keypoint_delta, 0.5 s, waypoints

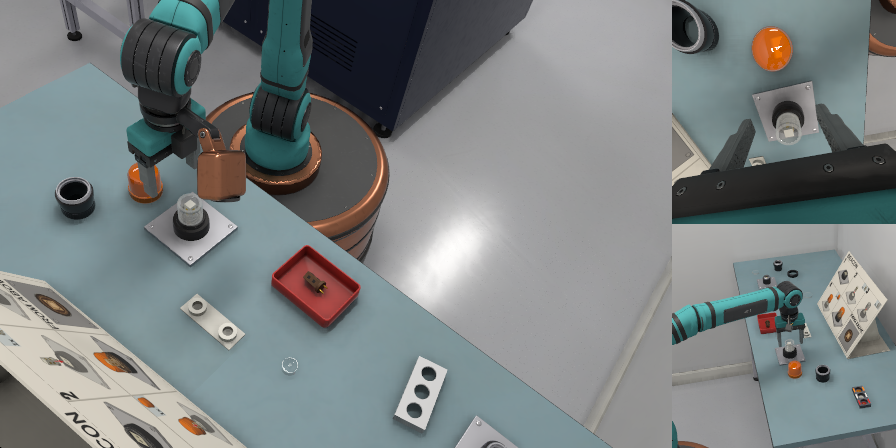R -149 747 650, 0 100 0, 62 0 79, 76. Camera 854, 12 78 61, 99 -15 0

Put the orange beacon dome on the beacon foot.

R442524549498500501499499501
